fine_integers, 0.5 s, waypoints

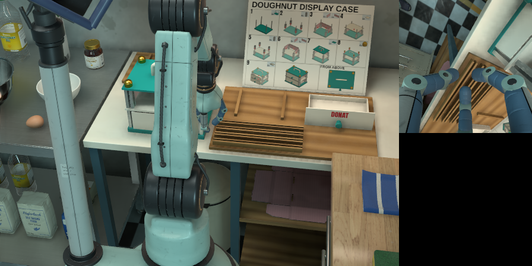R 397 1 126, 20 0 -98, 98 -2 20, 22, tips 0 -19 146, 16 9 146, -17 9 146. Base. Camera -861 -224 1088, 77 15 -61, 17 -98 -3
39714,87,12641,21369,20907,2196,2171,0,-1898,14631,1618,919,14635,-1656,925,14636,0,0,0

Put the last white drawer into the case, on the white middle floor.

45192,-18287,15382,21447,21060,1901,2513,0,-2038,14629,1823,1049,14640,-1813,1074,14638,2,0,0
